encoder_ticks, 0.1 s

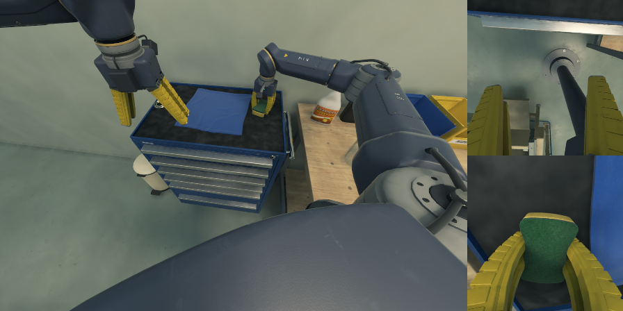R joints 80 53 -84 85 -130 106 -129, 637 -422 969, 0 -1 -100, 80 60 0, 45. L joints 113 22 -91 115 -101 107 -144, 446 27 1205, 0 0 -100, -37 -93 0, 110. Camera 87 -29 1475, 54 -23 -81, -40 -92 0
2953,2652,1097,3014,568,3258,578,45,3336,2296,1015,3351,897,3264,415,110

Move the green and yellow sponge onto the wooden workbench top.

2953,2652,1097,3014,568,3258,578,40,3336,2296,1015,3352,897,3264,415,110
